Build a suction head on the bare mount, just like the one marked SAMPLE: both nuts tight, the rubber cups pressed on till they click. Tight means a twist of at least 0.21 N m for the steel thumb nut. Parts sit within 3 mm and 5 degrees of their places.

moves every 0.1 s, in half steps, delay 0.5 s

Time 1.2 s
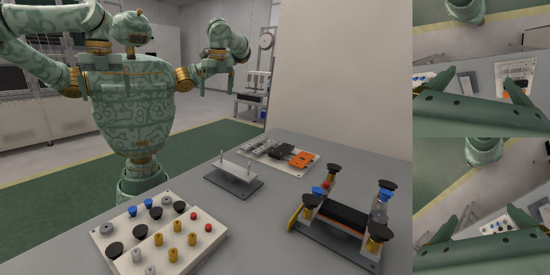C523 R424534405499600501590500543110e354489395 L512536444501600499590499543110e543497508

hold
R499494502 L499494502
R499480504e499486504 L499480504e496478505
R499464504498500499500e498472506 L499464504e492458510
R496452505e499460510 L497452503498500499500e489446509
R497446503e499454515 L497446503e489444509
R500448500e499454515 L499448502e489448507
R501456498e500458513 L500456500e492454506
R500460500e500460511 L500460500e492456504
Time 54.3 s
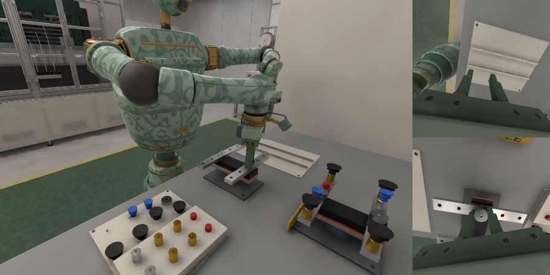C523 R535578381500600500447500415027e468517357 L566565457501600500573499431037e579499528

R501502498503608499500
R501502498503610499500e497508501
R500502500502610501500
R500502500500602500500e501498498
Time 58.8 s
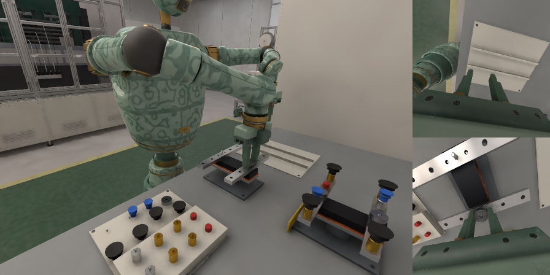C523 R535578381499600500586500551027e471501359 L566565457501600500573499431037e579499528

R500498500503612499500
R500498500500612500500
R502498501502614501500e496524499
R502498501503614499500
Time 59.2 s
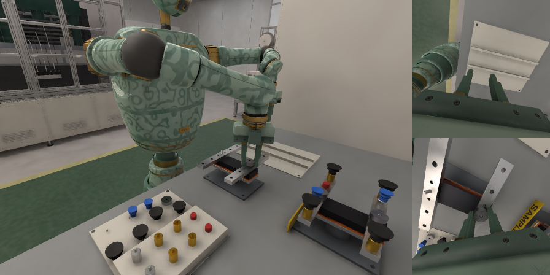C523 R535578381499600500591501459027e471504358 L566565457501600500573499431037e579499528

R502498501500614500500
R502498501500614500500
R502498501501614498500
R503498499501614498500
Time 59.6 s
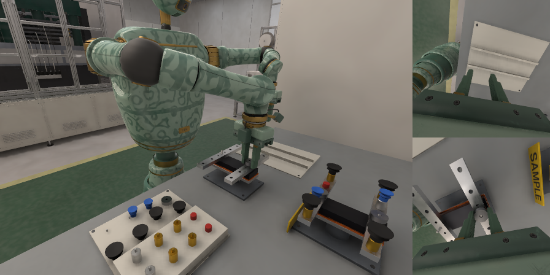C523 R535578381499600500530500404027e470507357 L566565457501600500573499431037e579499528

R501498498503614499500
R501498498503614499500
R501498498500614500500
R501498498500614500500
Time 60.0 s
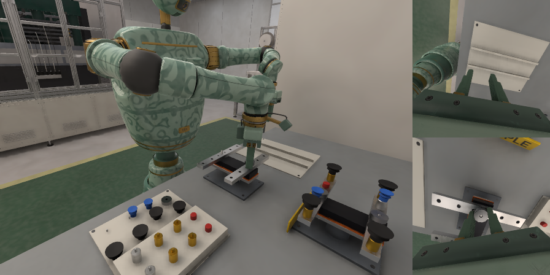C523 R535578382499600500457500410027e469512357 L566565457501600500573499431037e579499528

R501498498501614498500
R501498498500612500500e496532505
R501498498502612501500
R501498498501588498500
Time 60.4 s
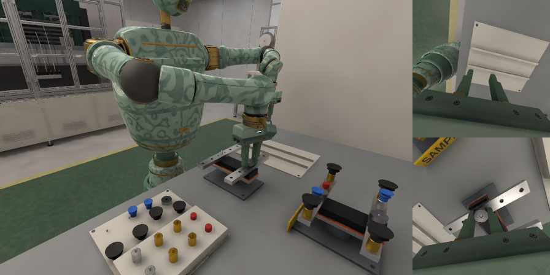C523 R535578382499600500403499474027e468516357 L566565457501600500573499431037e579499528

R498498499500544500500
hold
hold
R498498499500498500512
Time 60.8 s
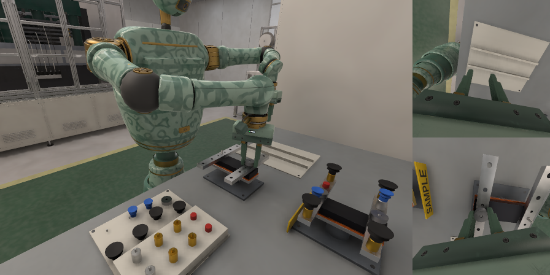C523 R535578382499600500424499564027e468523358 L566565457501600500573499431037e579499528

hold
hold
R500498500
R500498500500492500500
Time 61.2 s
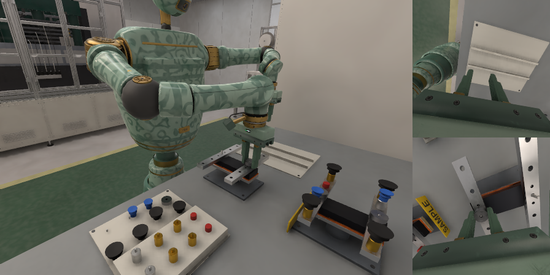C523 R535578382499600500438499578027e467524359 L566565457501600500573499431037e579499528

R499498502500450500500
R497500501500406500500
R500500500500386500500
R500498500501382498500
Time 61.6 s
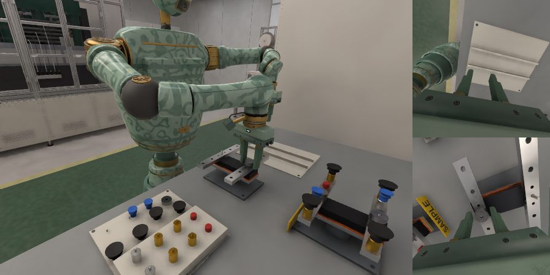C523 R535578381499600500437499578039e467524359 L566565457501600500573499431037e579499528

R499498502501380498500
R497500501498380499500
R500498500498382499500
R500498500498382499500
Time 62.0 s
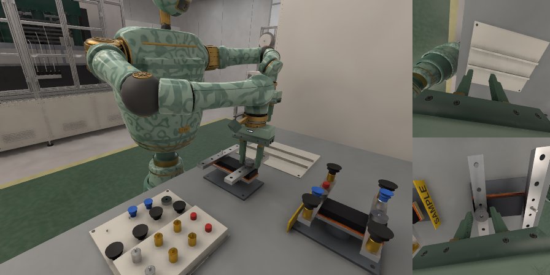C523 R535578381499600500409499541039e468520358 L566565457501600500573499431037e579499528

R500500500500380500500
R497500501500380500500
R498498499501382498500
R498498499501382498500
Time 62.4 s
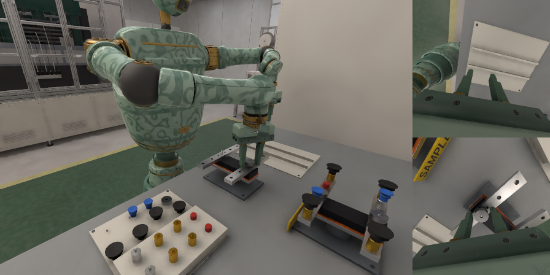C523 R535578381499600500411499454039e469514357 L566565457501600500573499431037e579499528

R500498500498382499500
R499498502498382499500
R499498502500382500500e503490503
R500500500500382500500
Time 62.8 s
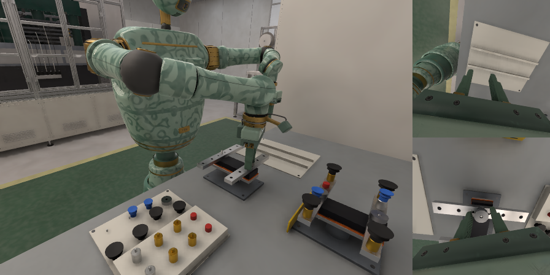C523 R535578381499600500481500402039e469509357 L566565457501600500573499431037e579499528

R500500500500382500500
R498498499498380499500
R500498500498380499500
R499498502500386500500
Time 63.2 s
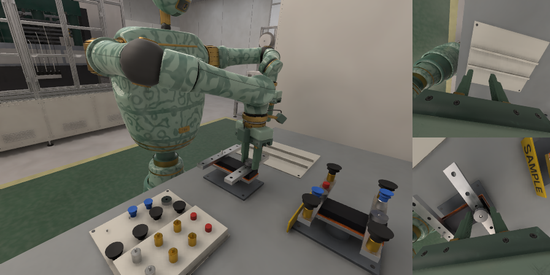C523 R535578381499600500573501432039e470505358 L566565457501600500573499431037e579499528

R499498502500406500500
R498500499500432500478
R498500499500464500500
R498498499500488500500
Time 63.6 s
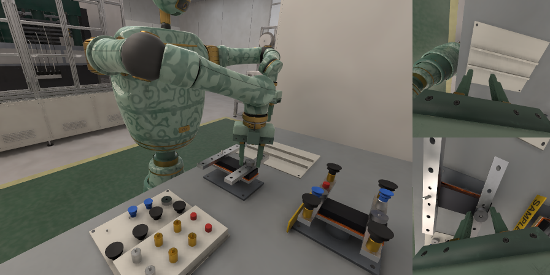C523 R535578381500600500599500515039e471502358 L566565457501600500573499431037e579499528

hold
R500498500500508500500
R500498500500548500500
R500498500500592500500
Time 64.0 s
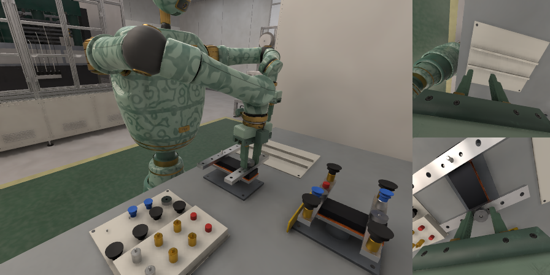C523 R535578381500600500579500561027e471500359 L566565457501600500573499431037e579499528

R500498500502610501500
R500498500502612501500
R500498500500614500500
R500498500500614500500e497520497
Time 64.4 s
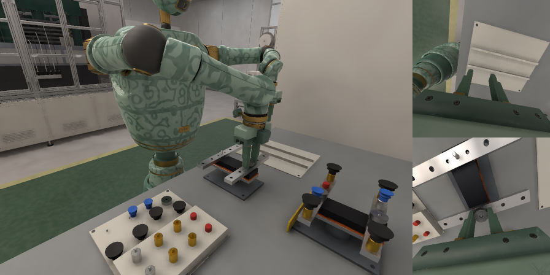C523 R535578381500600500586500551027e471500359 L566565457501600500573499431037e579499528

R500498500502614501500
R500498500502614501500
R500498500502614501500
R500498500502614501500
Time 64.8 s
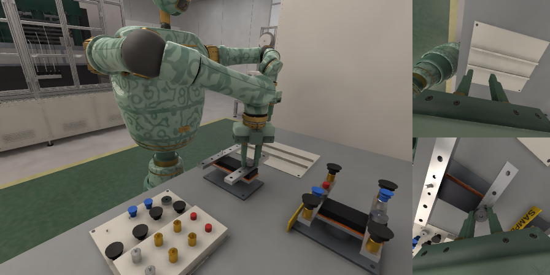C523 R535578381500600500595500470027e471503358 L566565457501600500573499431037e579499528

R500498500502614501500
R500498500502614501500
R500498500502612501500
R500498500502614501500
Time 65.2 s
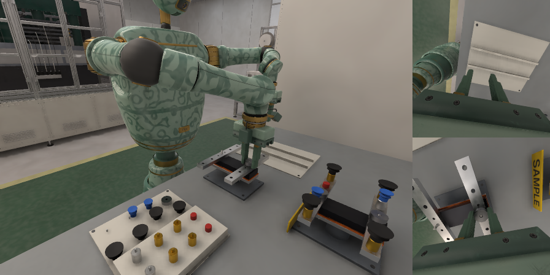C523 R535578381499600500549500413027e470507358 L566565457501600500573499431037e579499528

R500498500501614498500
R500498500501614498500e494526498
R501498498502612501500
R501498498503612499500
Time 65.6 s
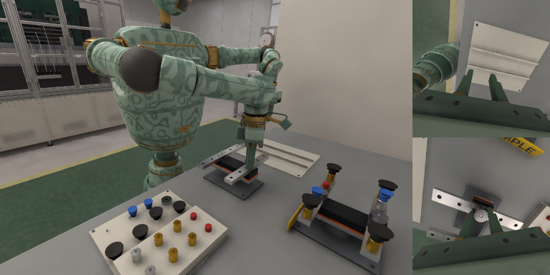C523 R535578381499600500466500406027e469510357 L566565457501600500573499431037e579499528

R501498498501614498500
R501498498500614500500
R500496500500614500500
R500496500500606500500e495532507
